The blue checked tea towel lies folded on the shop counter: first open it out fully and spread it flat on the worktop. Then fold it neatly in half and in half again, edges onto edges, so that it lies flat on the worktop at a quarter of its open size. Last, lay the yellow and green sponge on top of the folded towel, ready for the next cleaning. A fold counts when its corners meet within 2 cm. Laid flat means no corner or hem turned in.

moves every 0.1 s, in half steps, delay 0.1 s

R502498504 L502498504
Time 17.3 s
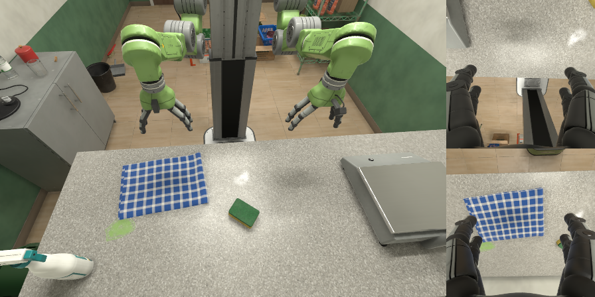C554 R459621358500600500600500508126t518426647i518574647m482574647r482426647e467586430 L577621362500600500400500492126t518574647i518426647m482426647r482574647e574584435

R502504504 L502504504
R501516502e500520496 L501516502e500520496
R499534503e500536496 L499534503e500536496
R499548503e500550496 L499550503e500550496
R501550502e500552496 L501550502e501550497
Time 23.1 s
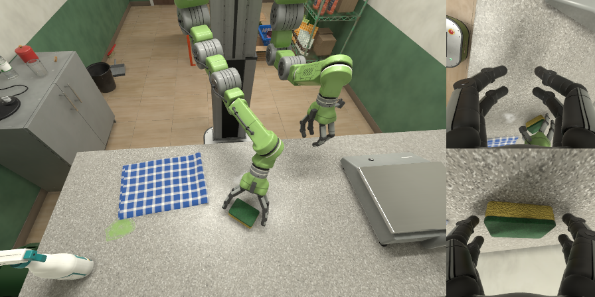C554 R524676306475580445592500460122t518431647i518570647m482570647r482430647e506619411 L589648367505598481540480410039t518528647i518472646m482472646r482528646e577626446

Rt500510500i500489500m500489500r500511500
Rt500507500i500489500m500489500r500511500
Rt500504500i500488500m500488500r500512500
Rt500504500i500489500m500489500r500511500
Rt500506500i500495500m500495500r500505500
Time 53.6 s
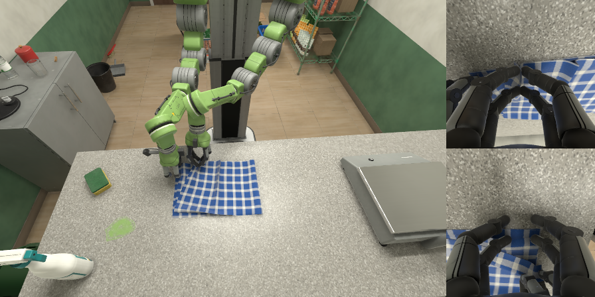C554 R455679350497600500493500600029t518477646i518523646m482524647r482477647e466627426 L480676358497596471599499486000t518507647i518492647m482495648r482505648e528636435

R485494501m500499500r500501500 L526462499501492502500
R487508501 L521466497501492502500
R495518503m500499499 L516476497
R501516502 L509484500500498500500
R501504502 L505494502500498500500
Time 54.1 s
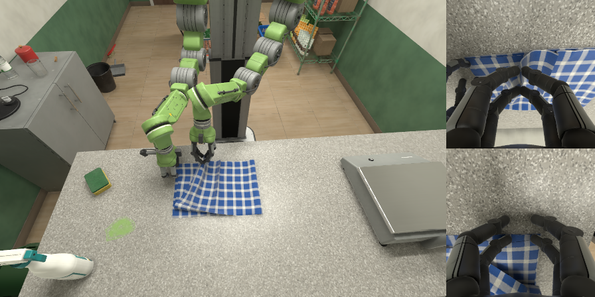C554 R452680350497600500493500600029t518477646i518523646m482523647r482478647e465627426 L485667356497596471600501493000t518507647i518492647m482495648r482505648e530634434

R502502504r500499500
Rm500499500
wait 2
Rr500498500
Rm500500501r500498501 L508492503
L528470502498496501500
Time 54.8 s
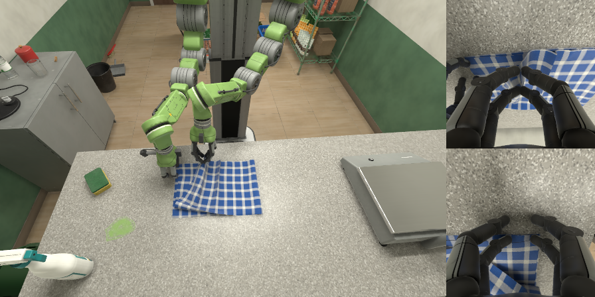C554 R452680350497600500493500600029t518477646i518523646m482523646r482477646e465627426 L486667356498596471600501493000t518507647i518492647m482495648r482505648e530634434

L553448504494494501500
L578436510492490502500
L595436519494488501500
L606442528494488501500
L609454535492488502500
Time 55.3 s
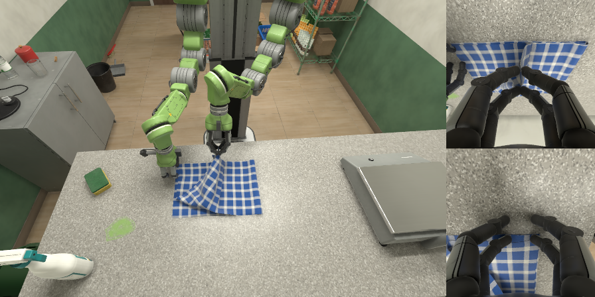C554 R452680350497600500493500600029t518477646i518523646m482523647r482477647e465627426 L503653359498594465600502500000t518507647i518492647m482495648r482505648e536637435

L613466542492488502500
L613474548494488501500
L613482553494488501500
L612490555494488501500
L613496557494488501500
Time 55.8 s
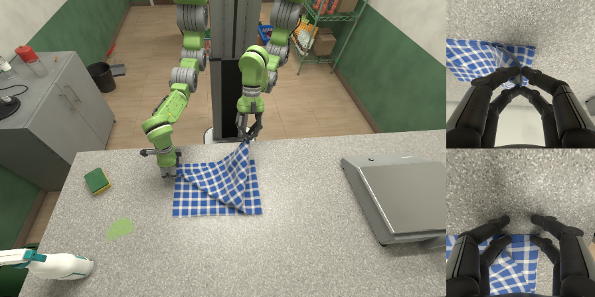C554 R452680350497600500493500600029t518477646i518523646m482523647r482477647e465627426 L531646370500591458599505510000t518507647i518492647m482495648r482505648e551642446

L611500558494488501500
L610506561492488502500
L609510563492488502500
L608514564494488501500
L606516565495488503500
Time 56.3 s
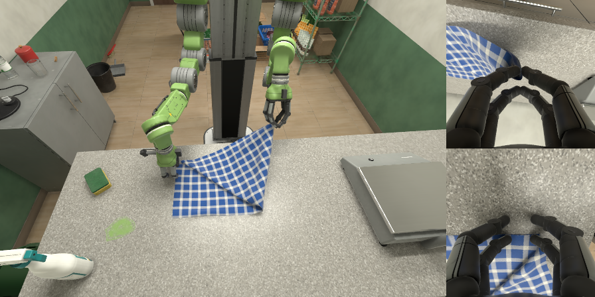C554 R452680350497600500493500600029t518477646i518523646m482523647r482477647e465627426 L559647386502587451598508519000t518507647i518492647m482495648r482505648e565650463

L606518565493488503500
L600518563492490502500
L583518554494492501500
Rm500501500 L558514539498494501500
L532508520500496500500
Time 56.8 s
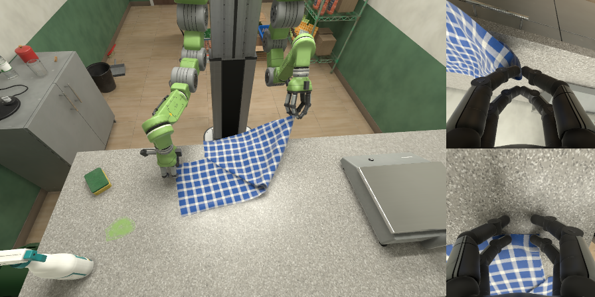C554 R453680350497600500493500600029t518477646i518523646m482522647r482477647e465627426 L583651400504583445596513526000t518507647i518492647m482495648r482505648e573660479

Rr500499500
Le491470542
hold
Le493470541
hold
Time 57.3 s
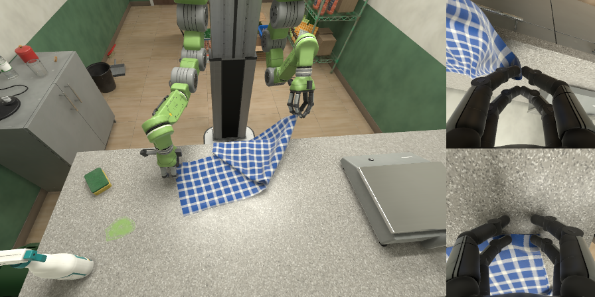C554 R453680350497600500493500600029t518477646i518523646m482523646r482477646e465627426 L585651402505584445595513527000t518507647i518492647m482495648r482505648e573661481

L499502503
hold
hold
L499498503
hold
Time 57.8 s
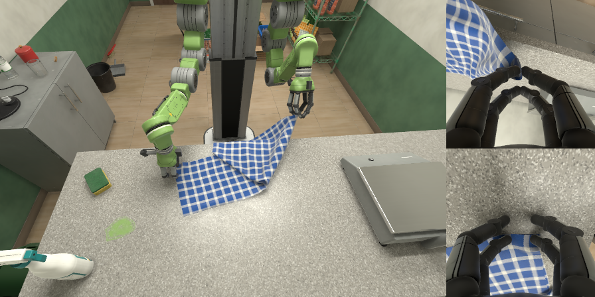C554 R453680350497600500493500600029t518477646i518523646m482523646r482477646e465627426 L585652402505584445595513527000t518507647i518492647m482495648r482505648e573661481

hold
hold
hold
hold
Rm500501501
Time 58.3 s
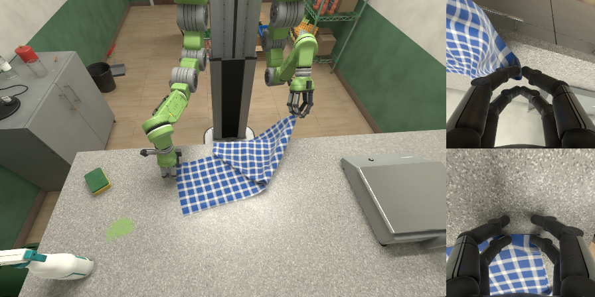C554 R453680350497600500493500600029t518477646i518523646m482523646r482477646e465627426 L585652402505584445595513527000t518507647i518492647m482495648r482505648e573661481

R501500502r500498501
R501490502
R504482503500498500500
R513482499498486501500r500499500
R522492499500478500500m500499499r500501499
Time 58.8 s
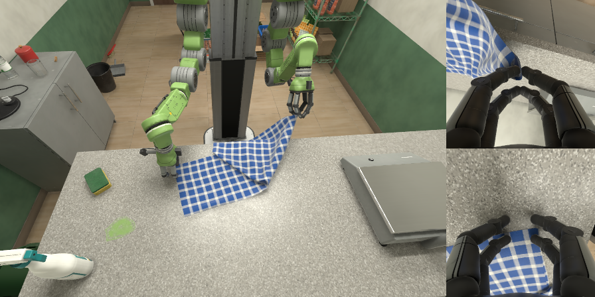C554 R453678350497600500492500600029t518477646i518523646m482524647r482476647e465626426 L585652402505584445595512527000t518507647i518492647m482495648r482505648e573661481

R518506500500482500500
R507514501
R501514502
R500510500
hold
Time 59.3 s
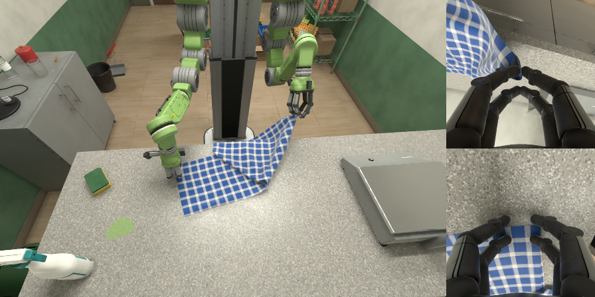C554 R456680349497600499482500598029t518477646i518523646m482523646r482477646e466627426 L585652402505584445595513527000t518507647i518492647m482495648r482505648e573661481

hold
Rr500500501
Rm500501501
hold
R500504504r500499501 L503500501
R500504504 L511500506
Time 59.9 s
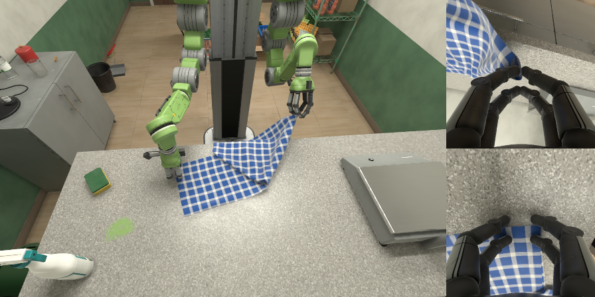C554 R456680349497600499482500598029t518477646i518523646m482523646r482478647e466627426 L585652402505584445595513527000t518507647i518492647m482495648r482505648e573661481

L522502509
Rm500501501 L533504513e502500510
L540506514e503496516
L543506515
Rr500499500 L543506515
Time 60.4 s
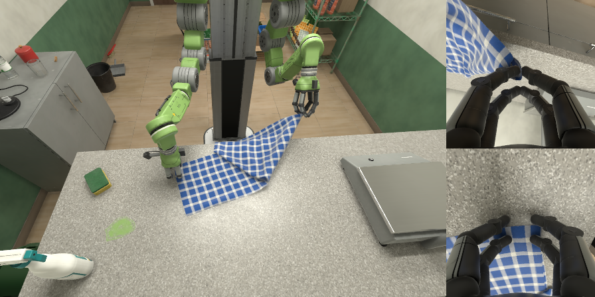C554 R456680349497600499482500598029t518477646i518523646m482522647r482477647e466627426 L591653404504584445595513527000t518507647i518492647m482495648r482505648e574661483

L543506515
Rm500502501 L542506514
Rr500498500 L542506514
L544506514
L545504516
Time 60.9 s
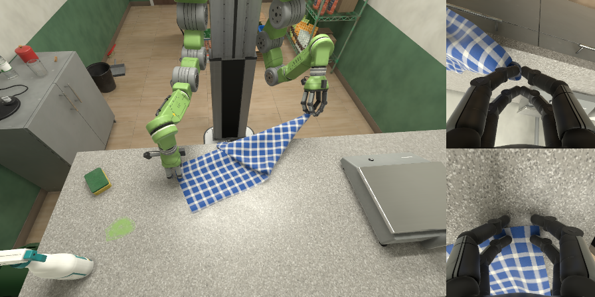C554 R456680349497600499482500598029t518477646i518523646m482522647r482477646e466627426 L603655408504584445595513527000t518505647i518491647m482495648r482505648e575662484

Rm500502501 L545504516
L541506516
Rr500500501 L540506514
L533504513
Rr500501500 L524502509
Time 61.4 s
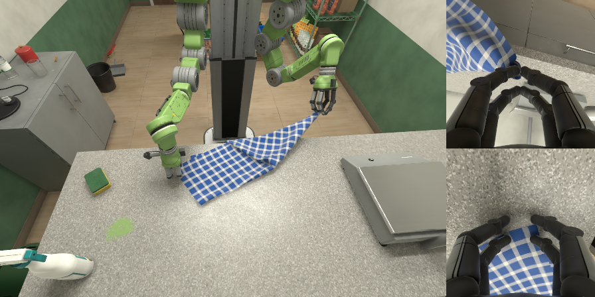C554 R456680349497600499482500598029t518477646i518523646m482523647r482476647e466627426 L613656411504584445595513527000t518505647i518491647m482495648r482505648e577662484

L511500506
R499502503m500502500 L504500503
hold
hold
hold
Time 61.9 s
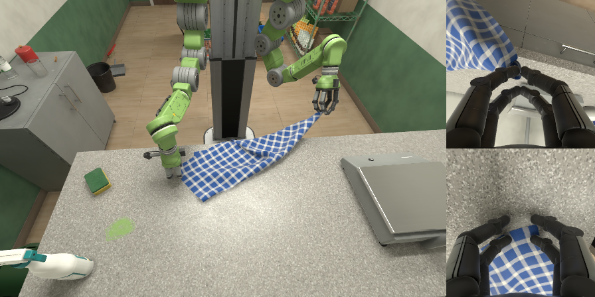C554 R456680349497600499482500598029t518477646i518523646m482523647r482477646e466627426 L616657412504584445595513527000t518505647i518491647m482495648r482505648e578661484

hold
L499498503
hold
hold
hold
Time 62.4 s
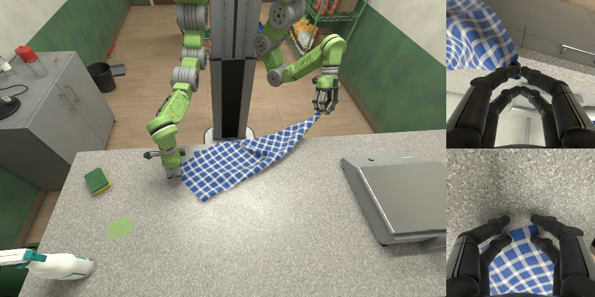C554 R456680349497600499482500598029t518477646i518523646m482523646r482477646e466627426 L616657412504584445595513527000t518505647i518491647m482495648r482505648e578661484

hold
hold
hold
hold
Rm500501501
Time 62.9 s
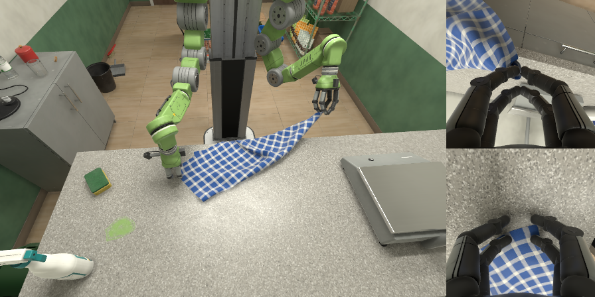C554 R456680349497600499482500598029t518477646i518523646m482523646r482477646e466627426 L616657412504584445595513527000t518505647i518491647m482495648r482505648e578661484

hold
Rr500499501
hold
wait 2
Re500504500 L497480475499500498500e511486481
Rr500499500 L496460444498502496500
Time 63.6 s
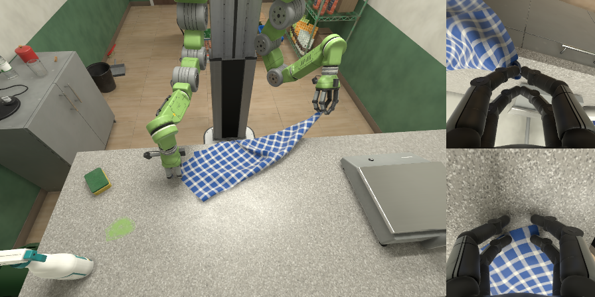C554 R456680349497600499482500598029t518477646i518523646m482523647r482477647e466627426 L616656412505584445595513527000t518505647i518491647m482495648r482505648e578661484

L492444418496504495500
Rm500501500 L488440404495504494500
L481438394494506492500
L477440394494506492500
L473444391494504492500
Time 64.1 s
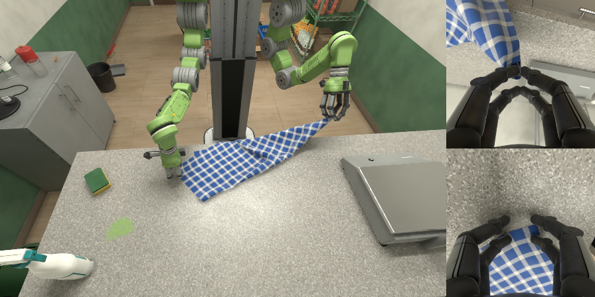C554 R456680349497600499482500598029t518477646i518523646m482524647r482477647e466627426 L613642388507582443597508523000t518505647i518491647m482495648r482505648e585653467

Rr500499500 L470446390494504492500
L468450389492506493500
L466454390492506493500
Rm500499500 L461458390494504492500
L459460389494504492500t501487494
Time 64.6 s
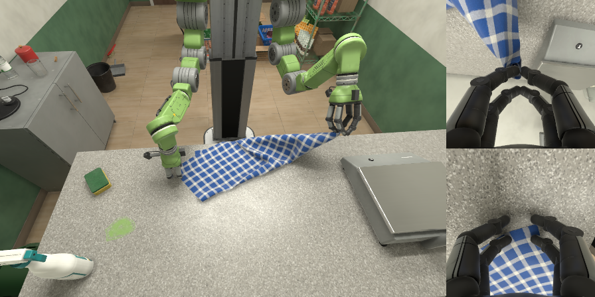C554 R456680349497600499482500598029t518477646i518523646m482524647r482477647e466627426 L606630359510579440598502519000t518505647i518491647m482495648r482505648e586643444

L458462387492506493500
L456466388492506493500
L454468389494504492500
L453470390494504492500
L453472390492504493500
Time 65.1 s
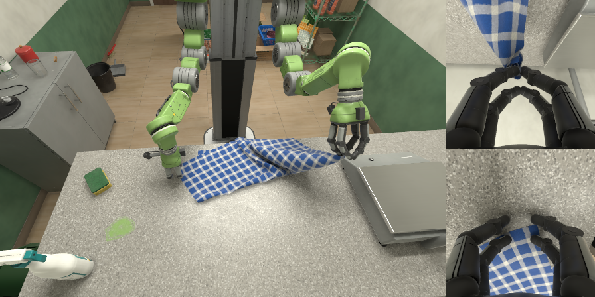C554 R456680349497600499482500598029t518477646i518523646m482523647r482477646e466627426 L595622329513576437599496515000t518505647i518491647m482495648r482505648e581630424

L452474392492506493500
L459478409492504493500
L468484433493504494500
L484492466
hold
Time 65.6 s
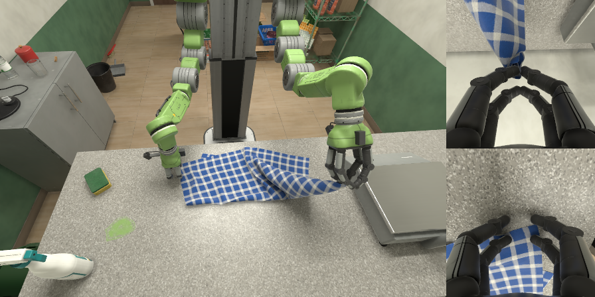C554 R456680349497600499482500598029t518477646i518523646m482523646r482477646e466627426 L585616306515573433599491512000t518505647i518491647m482495648r482505648e574614413

L501500502
hold
hold
hold
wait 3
Rm500501501r500500501
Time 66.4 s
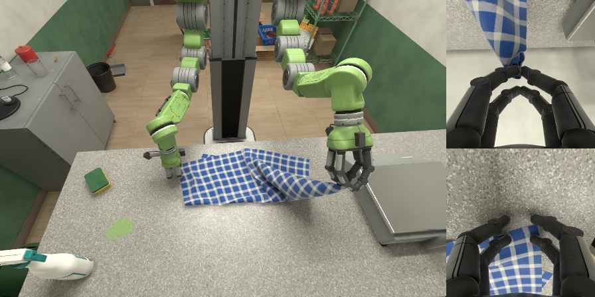C554 R456680349497600499482500598029t518477646i518523646m482522646r482477646e466627426 L585616305514572433599491511000t518505647i518491647m482495648r482505648e574613412

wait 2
L497532499
L491568495
L487602491498500501500
L483614488496500500500
L483626488496500500500
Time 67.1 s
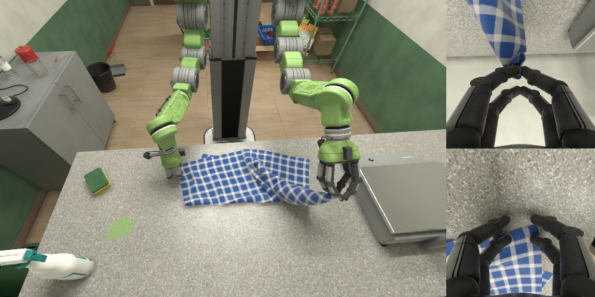C554 R456680349497600499482500598029t518477646i518523646m482523647r482477647e466627426 L583632303514572432599491512000t518505647i518491647m482495648r482505648e573620414

Rm500501500r500499500 L483624488496502502500
L483626488496502502500
L484620490
Rr500499500 L486604493496500500500
L489576494
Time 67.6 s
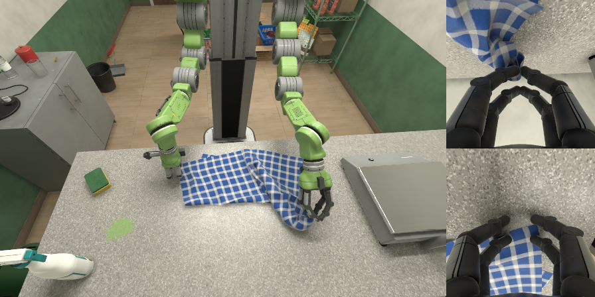C554 R456680349497600499482500598029t518477646i518523646m482523647r482477647e466627426 L579664299514571430599492511000t518505647i518491647m482495648r482505648e571632419

Rm500501500 L493542499
L498512501498500501500
hold
hold
hold
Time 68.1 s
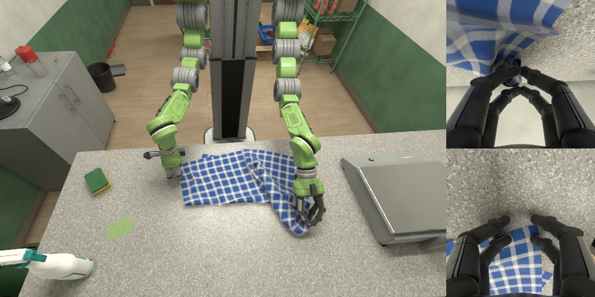C554 R456680349497600499482500598029t518477646i518523646m482523646r482477646e466627426 L577672298514569429599493512000t518505647i518491647m482495648r482505648e570635420

hold
hold
Rm500502501 L502496504
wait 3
Rt500495500i500505500m500507501r500494500 Lt500490495i500516493m500517491r500484491
Rm500508501r500493500 Lt500503498i500502497m500501496r500499496
Rm500509501r500492500 Lt500517500i500487500m500484499r500516499
